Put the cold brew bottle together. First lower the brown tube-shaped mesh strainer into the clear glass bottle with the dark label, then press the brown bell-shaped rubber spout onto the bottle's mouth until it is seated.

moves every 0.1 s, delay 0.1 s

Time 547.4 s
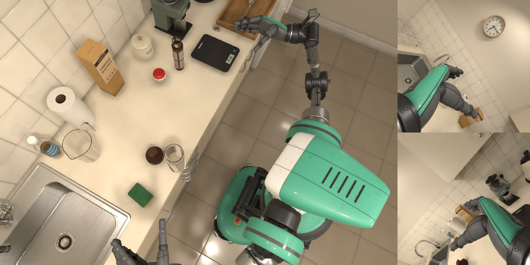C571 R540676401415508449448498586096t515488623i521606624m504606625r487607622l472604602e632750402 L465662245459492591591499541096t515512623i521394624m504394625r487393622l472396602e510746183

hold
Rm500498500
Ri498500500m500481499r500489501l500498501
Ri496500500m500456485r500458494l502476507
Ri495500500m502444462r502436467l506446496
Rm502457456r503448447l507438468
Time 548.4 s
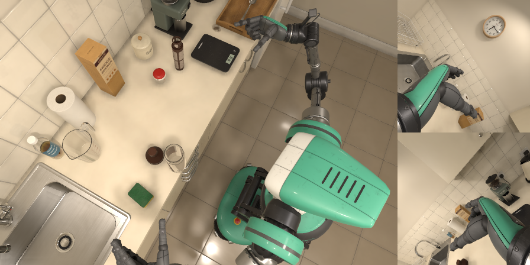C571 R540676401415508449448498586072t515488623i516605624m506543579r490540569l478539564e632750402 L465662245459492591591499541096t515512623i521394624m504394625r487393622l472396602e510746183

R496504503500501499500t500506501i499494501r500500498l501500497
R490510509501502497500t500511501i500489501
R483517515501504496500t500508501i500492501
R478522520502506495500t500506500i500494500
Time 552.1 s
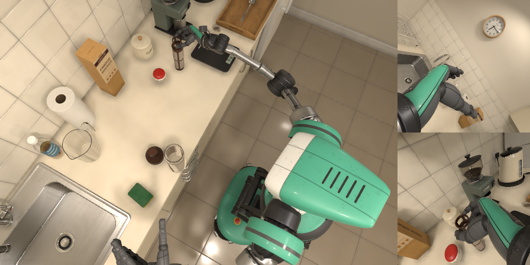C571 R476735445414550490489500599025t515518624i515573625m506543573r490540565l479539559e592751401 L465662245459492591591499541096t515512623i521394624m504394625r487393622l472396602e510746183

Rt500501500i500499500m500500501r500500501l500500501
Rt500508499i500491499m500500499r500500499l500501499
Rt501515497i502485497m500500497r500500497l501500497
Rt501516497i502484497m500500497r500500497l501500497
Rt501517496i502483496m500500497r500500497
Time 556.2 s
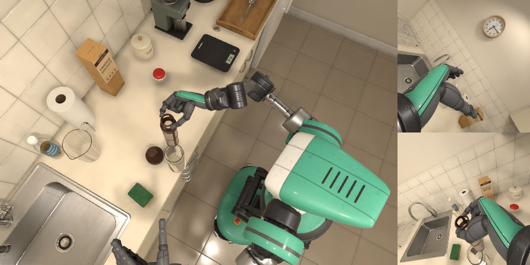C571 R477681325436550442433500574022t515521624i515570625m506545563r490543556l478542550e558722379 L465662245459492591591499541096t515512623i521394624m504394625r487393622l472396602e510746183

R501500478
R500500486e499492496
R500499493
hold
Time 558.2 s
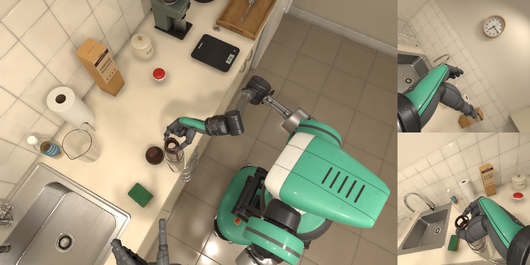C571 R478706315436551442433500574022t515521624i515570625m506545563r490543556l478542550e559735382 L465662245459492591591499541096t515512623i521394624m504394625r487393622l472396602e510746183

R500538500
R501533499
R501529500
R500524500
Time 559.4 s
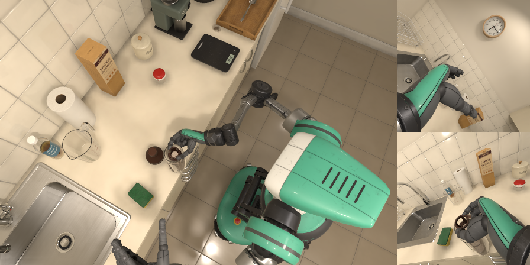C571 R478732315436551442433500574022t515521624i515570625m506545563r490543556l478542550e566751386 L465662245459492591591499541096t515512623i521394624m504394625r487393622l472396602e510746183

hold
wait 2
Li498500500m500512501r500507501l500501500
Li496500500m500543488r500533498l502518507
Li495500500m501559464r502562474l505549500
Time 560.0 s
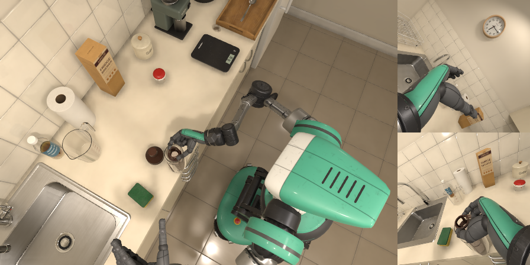C571 R478732315436551442433500574022t515521624i515570625m506545563r490543556l478542550e566750386 L465662245459492591591499541096t515512623i521394624m504396626r487394622l472396602e510746183

Lm502545454r502556453l507563475
Li498500500m502521464r503533451l505546453
Lm501505484l503518460
Lm501502493r500501490l500501479
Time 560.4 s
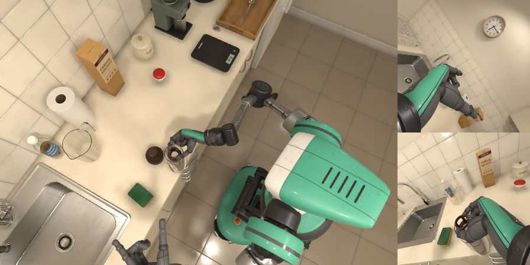C571 R478732315436551442433500574022t515521624i515570625m506545563r490543556l478542550e566750386 L465662245459492591591499541071t515512623i516396624m506455582r490459580l478461582e510746183

Lm500501496l501500496
Rt501509499i501491498 L499503503499501500500t500495501i499505501m500500497r500499496l501499496
R500500500t500501500i500499500 L497511508497504501500t500490501i499511501
Rt500499500i500501500 L495521514495507501500t500492501i500508501l500499498
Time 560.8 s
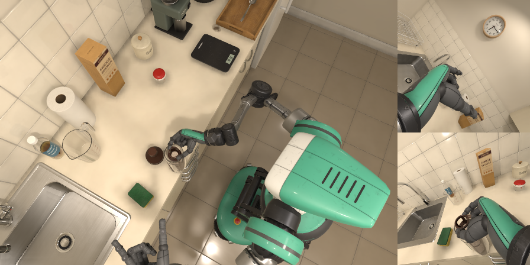C571 R478732315436551442433500574022t515521624i515570625m506545563r490543556l478542550e566750386 L465662246460493591591499540070t515511623i515396624m506457575r490460569l479462562e510746183

Rt500499500i500502500 L492529520494510501500t500494500i500506500
R501496501t500498500i500502500 L490535525493512501500t500497500i500501500
R502489502t500498500i500502500 L490539528492513501500t500491501i500509501m500500499r500500499l500500499
R505482506t500496500i500503500 L490542530490514501500t500498500i500502500r501500500l501500500
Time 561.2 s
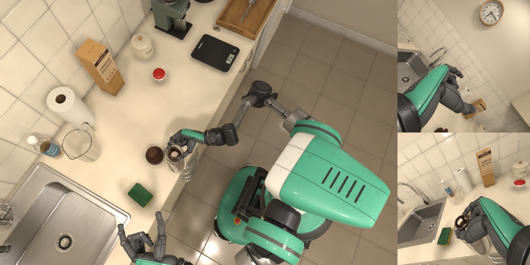C571 R478732315437552442433500574026t515518624i515573625m506545563r490543556l478542550e566750386 L462673253471500596596503529055t515502624i515406625m506456575r490460566l479461560e508756189

R510478511500501500500t500498500i500504500m500499503r500499502l500499501 L489543531490515501500t500493501i500507501r500500499
R515478519500503500500t500497500i500505500m500499507r500496504l501498505 L488544532490515501500t500501500i500497500r500500501l500500501
R520479529500505500500t500492500i500509500m500498508r500499505l500499504 L489544532491514502500i500498500r499500500
R522484535500506500500t500489500i500512500m500499507r500499503l501498504 L489544532490514502500
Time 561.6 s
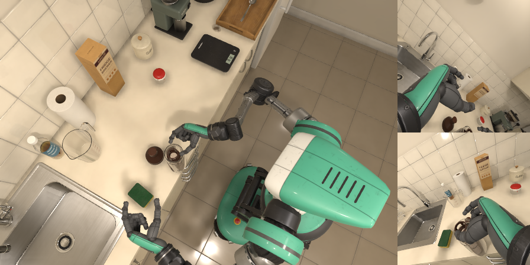C571 R481724320435551444434500575030t515516624i515577625m506544566r490542557l478541552e567746388 L458691265491512599599507509047t515496625i515411626m506456574r490460566l479461559e508766194

R523488537500507500500m500500505r500501505l500499504e524499516 L489543531490515501500
R522492534500506500500l501499504e523501514 L488543531490515501500
R519494531500506500500l500500504 L488543531491514501500r501500500
R516495527500505500500r500500502 L488544532491514501500
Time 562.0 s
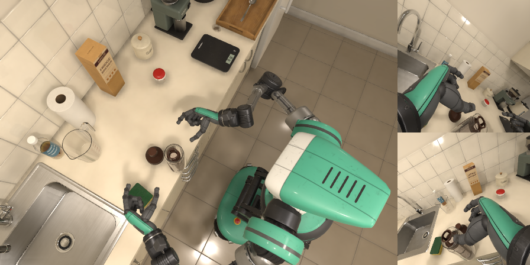C571 R490719334430551449441500581046t515505624i515589625m506543574r490541563l478539557e576745395 L454709278510525596599509487051t515498625i515408626m506456574r489460566l478461560e509771198

R514494523500505500500 L489542532490514502500
R511496516r500499501 L489544532490514502500
R506498508r500499501 L489543531490514501500
L488543531491514501500
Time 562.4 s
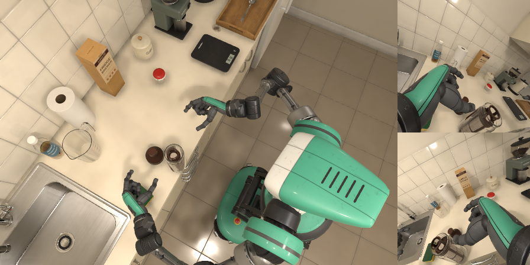C571 R496717343427551454446500584047t515504624i515589625m506544574r490541565l478539560e584745399 L450727291528538588594508467051t515498625i515408626m506456574r490460566l478461560e506773204

L488542531491514501500
L489540530491513502500
L491536528492511502500
L492532524493509501500
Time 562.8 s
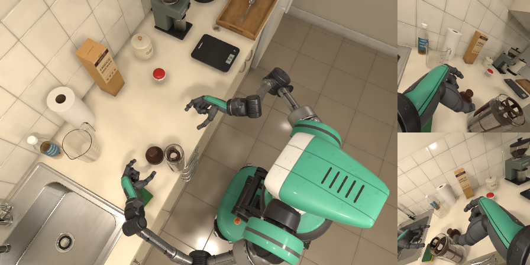C571 R496717344427551454446500584047t515504624i515589625m506544574r490540566l478539560e585745399 L446745303544549575585504448051t515498625i515408626m506456574r490460566l478461560e502773214

L493529521494508501500
L494525518496505501500
L496521515
L497515510
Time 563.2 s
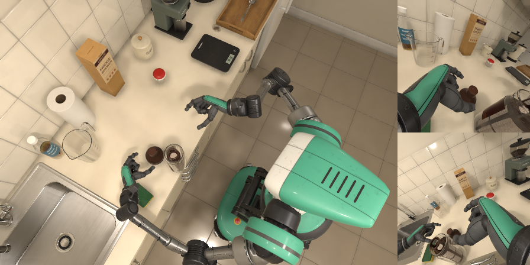C571 R496717344427551454446500584047t515504624i515589625m506544574r490540566l478539560e585745399 L444757312552555565578500438051t515498625i515408626m506456574r490460566l478461560e499772222

L498507505
L499501501500500500500
L500499500
hold
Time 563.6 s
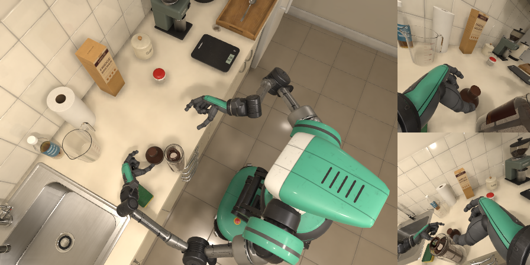C571 R496717344427551454446500584047t515504624i515589625m506544574r490540566l478539560e585745399 L443761315551556565578500438051t515498625i515408626m506456574r490460566l478461560e499773224

L501500501i500501500
L504503504t500497500i500504500
L507507508
L510511512i500504500
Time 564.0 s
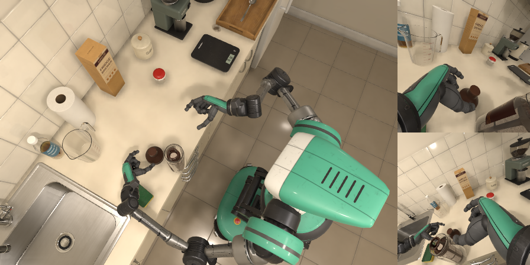C571 R496717344427551454446500584047t515504624i515589625m506544574r490540566l478539560e585745399 L444762316552556565578500438048t515497625i515410626m506456574r490460566l478461560e499773224

L511514514t500496500i500505500
L511513513t500491500i500510500
L510511511t500490500i500510500
L508509509t500491500i500504500
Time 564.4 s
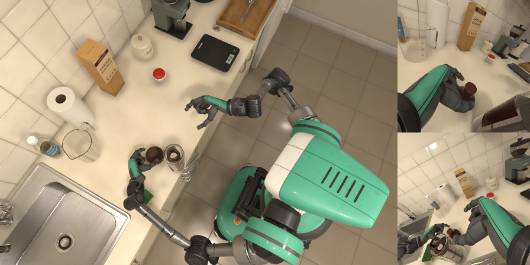C571 R496717344427551454446500584047t515504624i515589625m506544574r490540566l478539560e585745399 L448767321552556565578500438038t515491625i515418626m506456574r490460566l478461560e501776225

L506507508t500498500i500503500
L504504505t500498500
Lt500501500i500503500
Lt500494499i501508499m500500499r500500499l501500499
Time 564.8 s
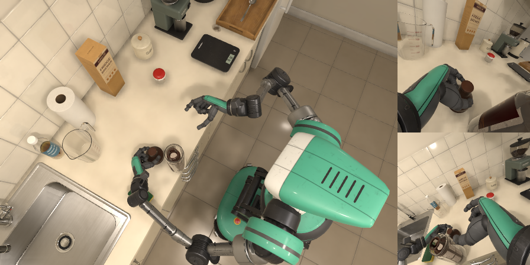C571 R496717344427551454446500584047t515504624i515589625m506544574r490540566l478539560e585745399 L450769323552556565578500438030t515485625i515423626m506456574r490460566l478461560e502778226

Lt500498500i500503500m500500501r499500500
Lt500493500i500506500m500500501
Lt499490500i499504500
Lt500489500i500505500
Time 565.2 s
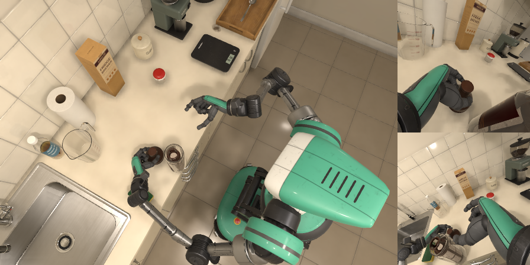C571 R496717344427551454446500584047t515504624i515589625m506544574r490540566l478539560e585745399 L450769323552556565578500438023t515480625i515428626m506456574r490460566l479461559e503778226

Lt500499499i500503499
Lt501497498i501508498m500500499r500499499
Lt501491497i502514496m500500497r501500497l500500497
Lt501485496i502516496
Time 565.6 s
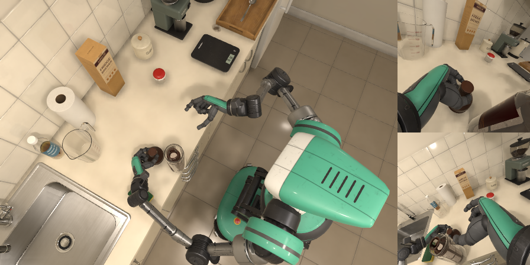C571 R496717344427551454446500584047t515504624i515589625m506544574r490540566l478539560e585745399 L450769323552556565578500438017t515477624i515431625m506456574r490460566l479461559e502778226

Lm500500497r500500497l501500497
Lt501484496m500500497r500500497l501499498
Li502515496m500500497r500500497l501499498
Lm500500497r500500497l500500498
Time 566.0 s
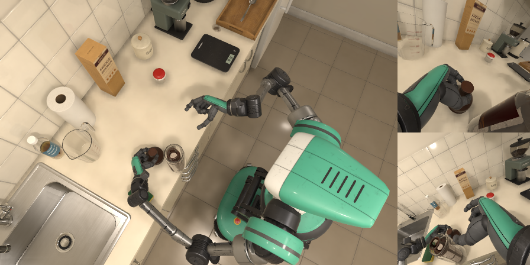C571 R496717344427551454446500584047t515504624i515589625m506544574r490540566l478539560e585745399 L450769323552556565578500438016t515476624i516432625m506456570r490460562l479460555e503778226

Lm500500497r500500497l500500498
hold
L500496500m500500497r500499498l500499498
L500488500
L500477500
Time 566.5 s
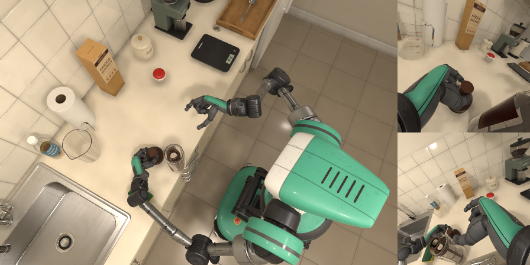C571 R496717344427551454446500584047t515504624i515589625m506544574r490540566l478539560e585745399 L450769323552556565578500438016t515476624i516432625m506456566r491460558l479460552e502778226

L500466499t503484496m500499498r499499498l500499499
L501457499500498500500
L501449499499494498500
L501444500498490497500r500498499
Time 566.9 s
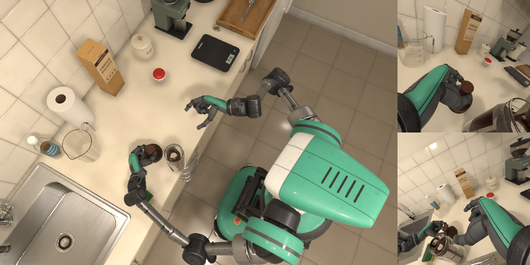C571 R496717344427551454446500584047t515504624i515589625m506544574r490540566l478539560e585745399 L450755323551556566579500439016t515476624i516432625m506455563r490459556l478459551e499774227

L501440499498488496500
L502440499498487495500
L504440498498486495500
L509443497497486495500
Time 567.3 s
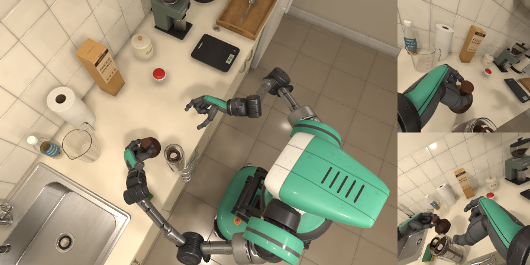C571 R496717344427551454446500584047t515504624i515589625m506544574r490540566l478539560e585745399 L450731323543555572588493453016t515476624i516432625m506455563r490457556l478458551e494763229

L517448494497487496500
L525459490498488496500
L532475487498489496500
L535489486499491497500
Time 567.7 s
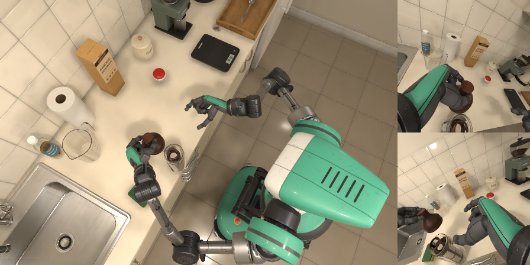C571 R496717344427551454446500584047t515504624i515589625m506544574r490540566l478539560e585745399 L457713321533555577594486470016t515476624i516432625m506455563r490457556l478458551e490752231

L533497487499494498500
L528501489e502503487
L522502492
L515502494
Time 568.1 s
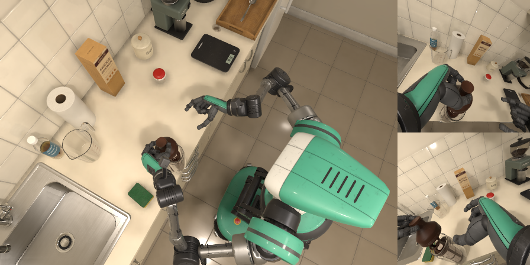C571 R496717344428551454446500584047t515504624i515589625m506544574r490540566l478539560e585745399 L469711316528555579596484478016t515476624i516432625m506455563r490457556l478458551e491752226

L508500497
hold
hold
hold
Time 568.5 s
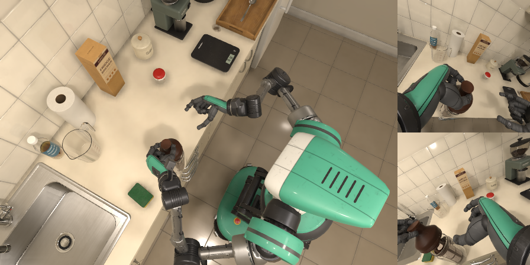C571 R496717344427551454446500584047t515504624i515589625m506544574r490540566l478539560e585745399 L472712315528555579596483477016t515476624i516432625m506455563r490457556l478458551e491753224

L500504501500500499500
L500508501
L500511501500500499500
L500511500
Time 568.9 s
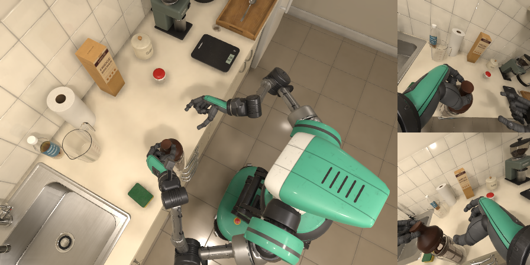C571 R496717344427551454446500584047t515504624i515589625m506544574r490540566l478539560e585745399 L472714315529555579596482477016t515476624i516432625m506455563r490457556l478458551e491754224

L500510500
L502508499
L505505498
L507504498500500501500
